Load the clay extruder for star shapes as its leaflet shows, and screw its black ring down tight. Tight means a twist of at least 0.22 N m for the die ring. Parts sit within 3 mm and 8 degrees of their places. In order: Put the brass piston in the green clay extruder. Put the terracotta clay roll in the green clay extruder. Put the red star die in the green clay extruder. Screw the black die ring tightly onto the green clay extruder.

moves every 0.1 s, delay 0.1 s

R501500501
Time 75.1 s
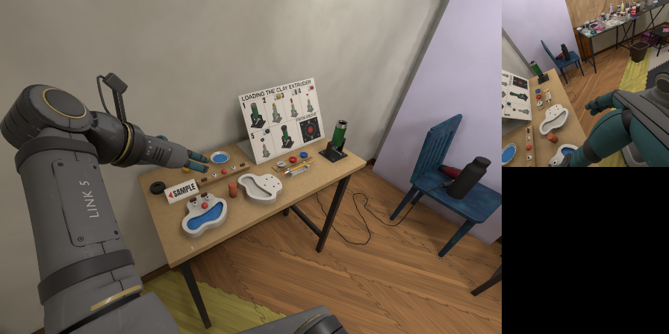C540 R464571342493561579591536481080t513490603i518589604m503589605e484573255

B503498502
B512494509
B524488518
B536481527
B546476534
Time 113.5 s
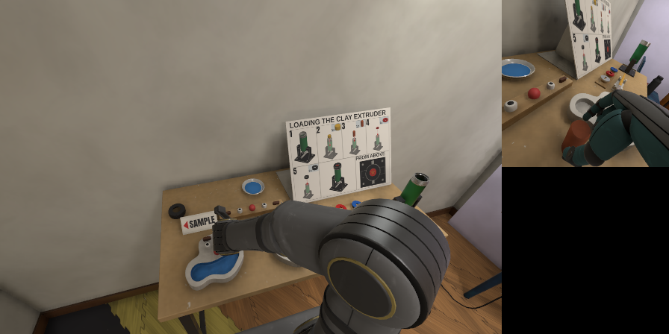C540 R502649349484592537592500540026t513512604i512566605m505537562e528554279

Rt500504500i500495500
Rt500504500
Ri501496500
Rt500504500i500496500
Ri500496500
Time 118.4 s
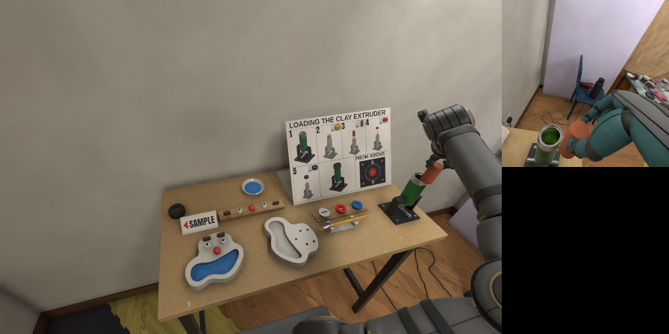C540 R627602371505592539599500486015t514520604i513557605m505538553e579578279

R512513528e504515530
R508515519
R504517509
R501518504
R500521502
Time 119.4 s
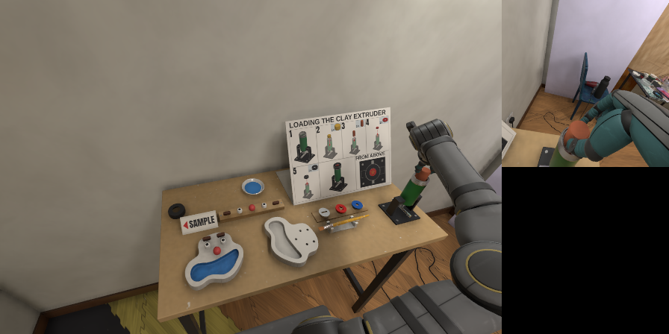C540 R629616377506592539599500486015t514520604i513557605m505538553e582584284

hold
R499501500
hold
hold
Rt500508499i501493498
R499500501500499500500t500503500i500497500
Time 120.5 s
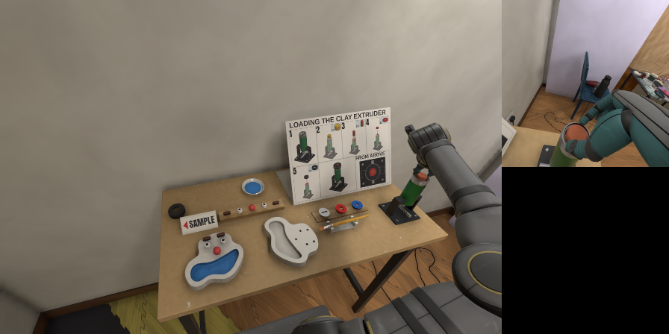C540 R629616377505592540599500486018t514518605i513559606m505538553e581583284

R466498491503498499500t499490500i500511500m500500505e499491477
R453516495505496499500t499492500m500500505
R444529499505494499500m500500505
R440538504506495500500m500499504
R437540506506497500500m500499503e499498496
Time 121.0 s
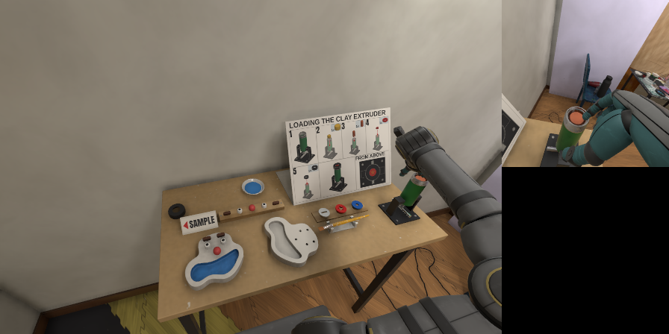C540 R615618375505589544600499490032t513508605i513570606m505537560e581580276

R435540505506502500500m500500502e497498506
R434538502506506500500e495497514
R433533493506511500500e492493517
R434528483506514500500e490491517
R440529476506515500500e490492517
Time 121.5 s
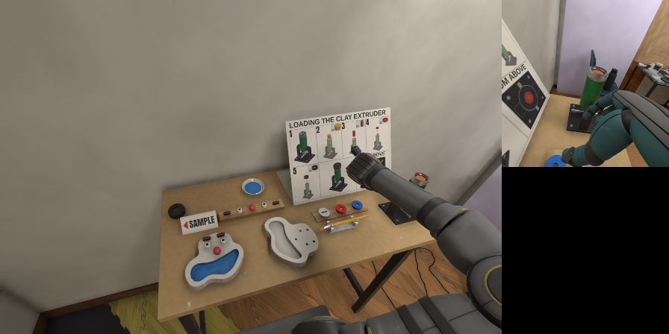C540 R588633375509585552599500483033t513508605i513570606m505537562e579578280

R450531475506513499500e492496518
R466533485504509499500e496502520
R482531496
R493522502
R498513504
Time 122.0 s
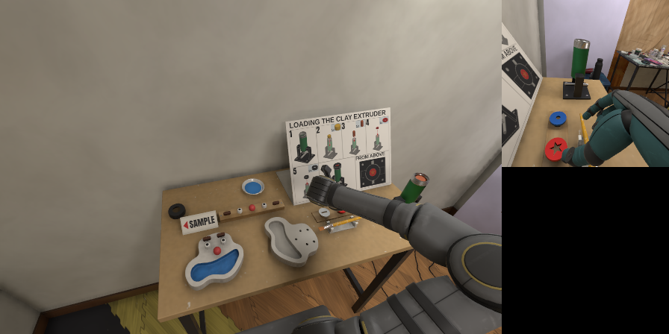C540 R575645370517582555596500472033t513508605i513570606m505537562e577579287

hold
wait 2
R500500500
R500501501
R501507505
R503514510
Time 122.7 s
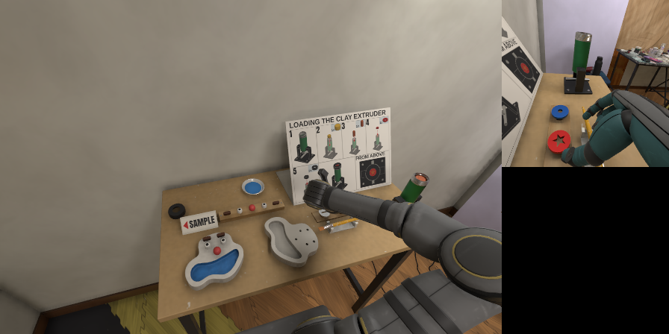C540 R575646371516582555596500472033t513508605i513570606m505537562e577579288

R504522515
R504525517
R504525517
R504522515
R503516511
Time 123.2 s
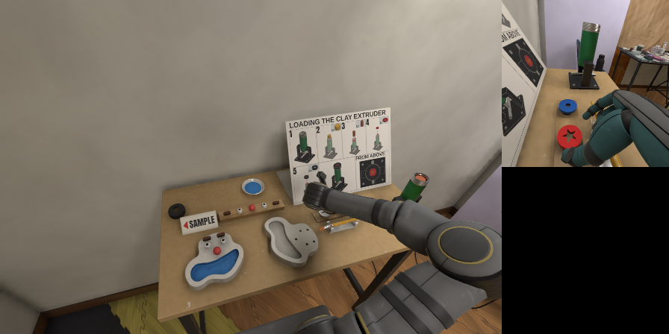C540 R577654376516582555596500471033t513508605i513570606m505537562e578584295

hold
R500504503500500500500
R500501501
hold
hold
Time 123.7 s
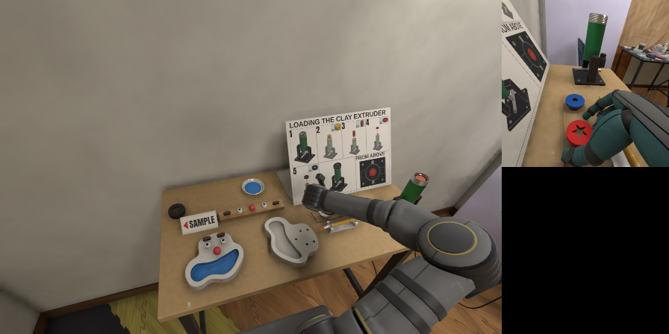C540 R577657378516582555596500471033t513508605i513570606m505537562e578586297

hold
hold
hold
R501500500
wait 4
Rt500505500i500496500
R499499500
Rt500505500i500496500
Rt500504500i500495500
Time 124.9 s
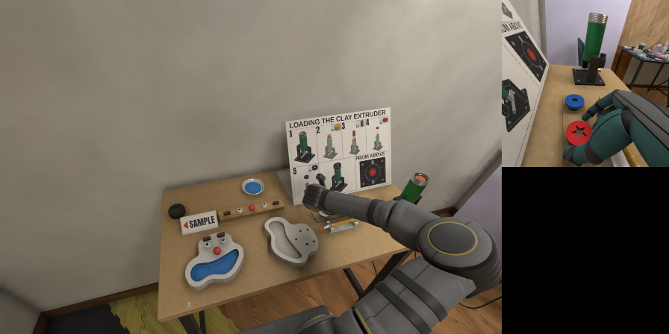C540 R577657378516582555596500471026t513513605i513566606m505537562e578585297

R500500500t500504500i500495500
Rt500504500i500495500
Rt500504500i500494500
Rt500501500i500498500
R500500500t500505499i500495499m500500499
Rt501509498i501491498m500500497
Rt500511498i501489498
Ri501490498m500500497
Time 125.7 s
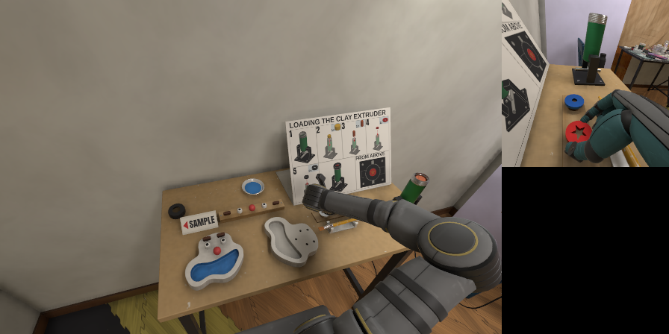C540 R578657378516582555596500471019t513516604i513561606m505537559e578585297

Rt500512498i501488497m500500497
hold
R500494500t501512498m500500497e502500497
R500482500e500495493
R504468499e499488485
R511455497t501512498m500500498e497481477
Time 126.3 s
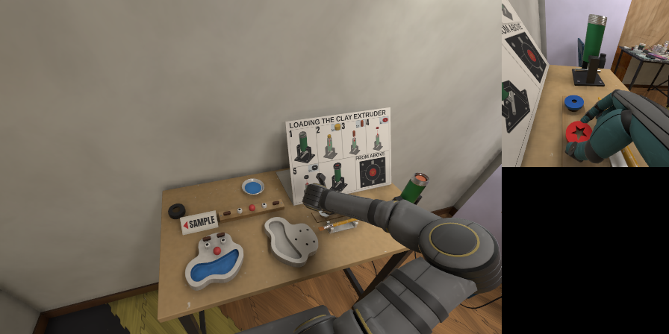C540 R578653378516582555596500471019t512516604i513560605m505537555e578584295

R523450492e498479467
R538451486e501481458
R550455482m500501499e502485453
R557457481e503490453
R560457482
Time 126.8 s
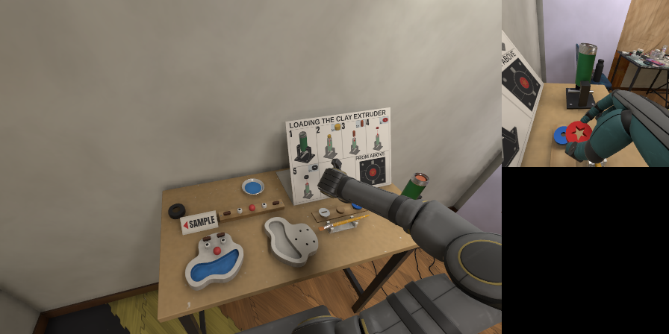C540 R589637374516582555596500471020t512516604i513560605m505537553e578578280

R561456484
R561455487
R560456489
R554461491e503503486
R544468494
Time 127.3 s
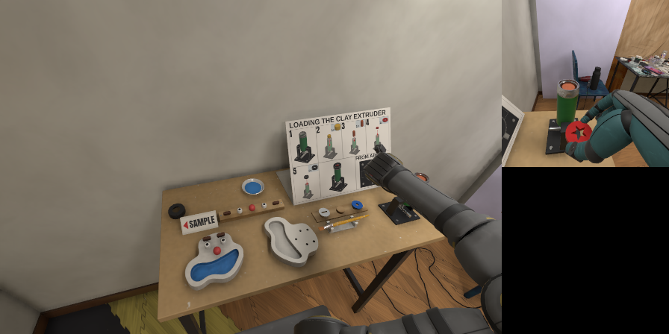C540 R612621368516582554596500471020t512516604i513560605m505538553e578577269

R531478496
R518487498
hold
hold
hold
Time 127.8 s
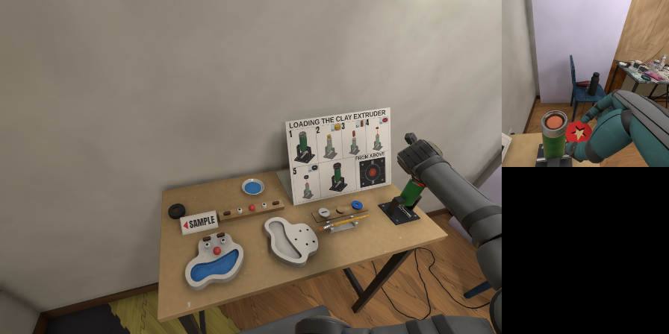C540 R622614366516582555596500471020t512516604i513560605m505538553e579578268

hold
R506501509
R511503517
R518506527
R520507531
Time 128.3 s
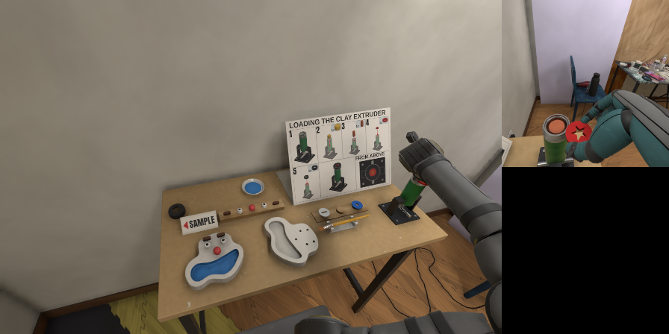C540 R625615370516582555596500471020t512516604i513560605m505538553e580579272

R518510527
R513511520
R507510512
hold
hold
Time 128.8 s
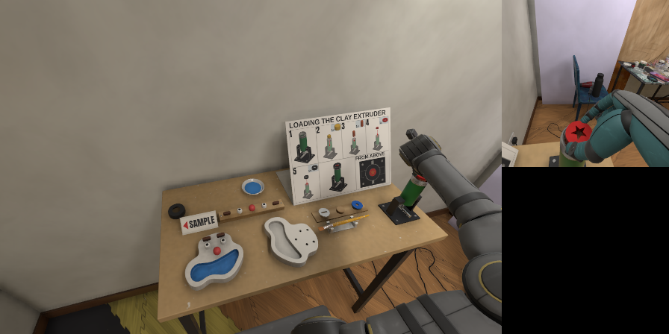C540 R630618377516582555596500471020t512516604i513560605m505538553e582582280

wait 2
Rt501506499i501495499
Rt499500500i500499500
Rt500499500i500501500
Rt500498500i500501500
R500499500t500498500i500502500
R500498499t500497500i500502500
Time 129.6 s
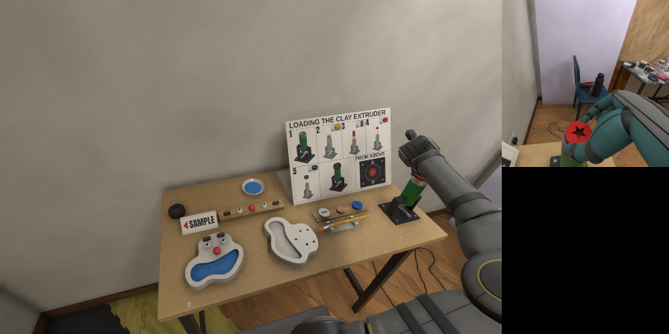C540 R630618377516582555596500471023t513514605i513562605m505538553e582582280

R498492493t500492500i500508500m500499503e500499492
R495487485t500494500m500499506
R493485478t500497500m500499506
R492486476m500500505
R494491482m500500504
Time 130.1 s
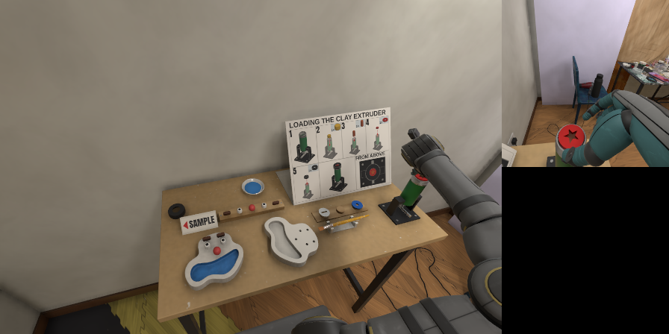C540 R628614372517582555596500471033t512508605i513570605m505536560e581580275

hold
R498498496
hold
hold
hold
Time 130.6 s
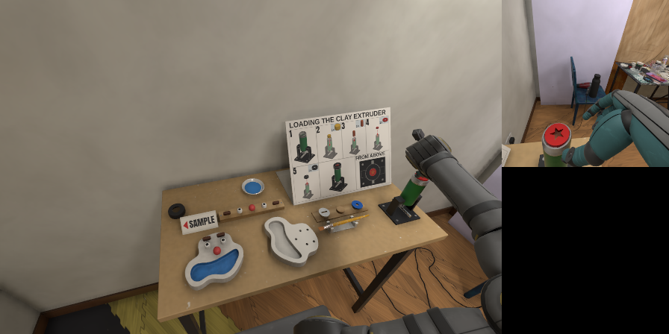C540 R627613369516582555596500471033t512508605i513570605m505537562e580579272

R487501501499497500500t500497500i500503500
R473503502497494499500t500492500i500509500
R455505503496490498500t500489500i500512500e494492492
R441507504494487497500e493491492
R432509505494484497500e492491494
R427509506493483496500e491490497
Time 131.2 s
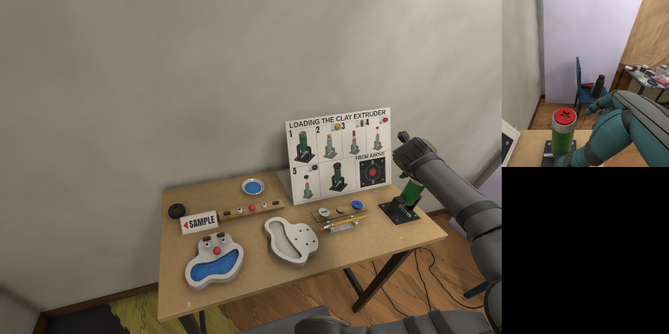C540 R614615370513584553598497481050t512497605i512583605m505537562e578576269

R425509507493483497500e491490501
R425509507493483497500e492491506
R425510507493482497500
R425510507493482497500
R424511508493482496500
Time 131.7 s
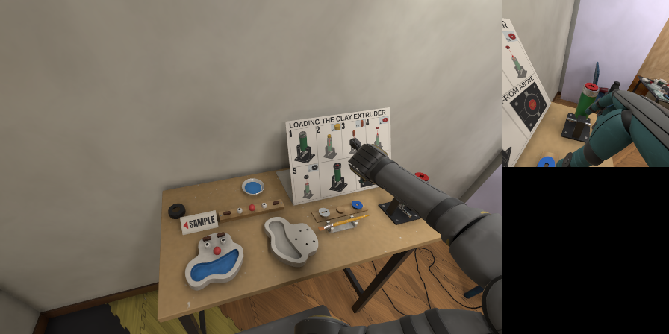C540 R586618372506588547600491504050t512496605i512583605m505537562e574572271

R424511508493482496500
R424511507492482496500e488492525
R425511507492483497500e487493528
R425511506493483497500e485494530
R425512506493483497500e482493532
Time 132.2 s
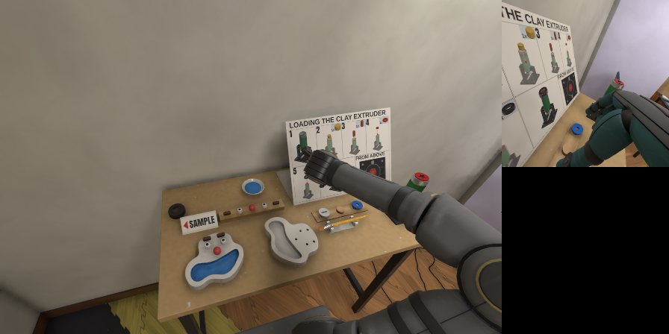C540 R557623375500592539595488528050t512496605i512583605m505537562e569569281

R425512505493482497500
R425512505493482497500
R425512504493482497500
R424511504493482497500e471498536
R424511503493482497500e470501536
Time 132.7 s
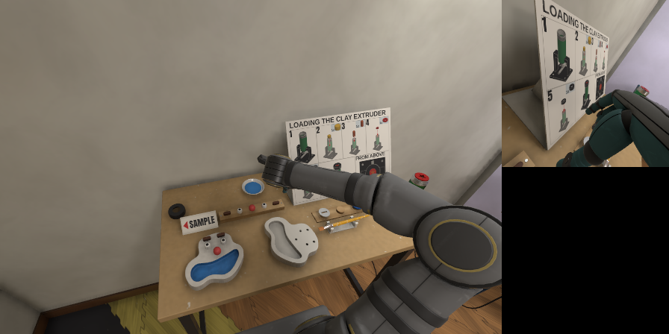C540 R529628377497595530586487550050t512496605i512583605m505537562e560566294

R424510502493482497500e469504537
R424510501493482497500e467507537
R424510500493482497500e466509537
R424509499493481497500e464512536
R424509499493481496500e461514535
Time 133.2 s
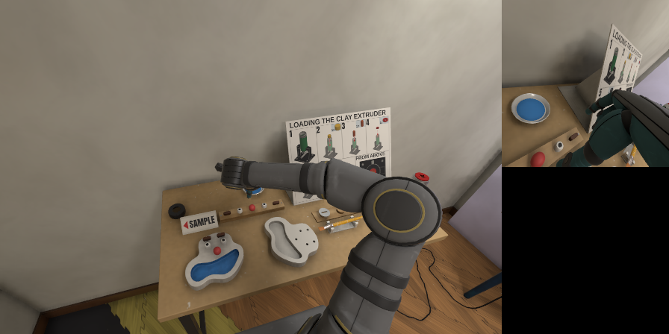C540 R497632377495598519570490571050t512496605i512583605m505537562e548569308

R424508498493481496500e459517533
R424507498494482496500e456519531
R423506497494482497500e453521527
R423506497494482497500e450523523
R423506496493482497500e447525519
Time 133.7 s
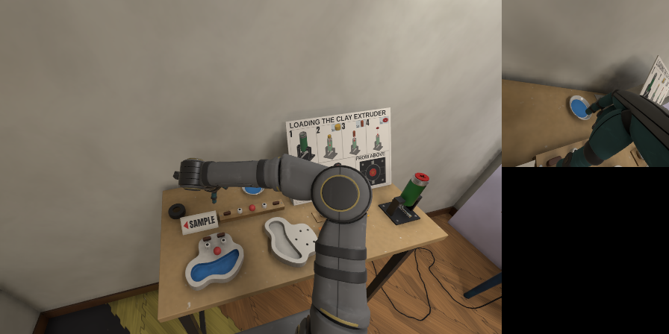C540 R468635376497600509550494586050t512496605i512583605m505537562e531576320

R425508497493482497500e445527515
R430516498494483497500e447529512
R440525499495485498500e452530509
R457531499497490499500e466526507
R475532500498494499500e479521506
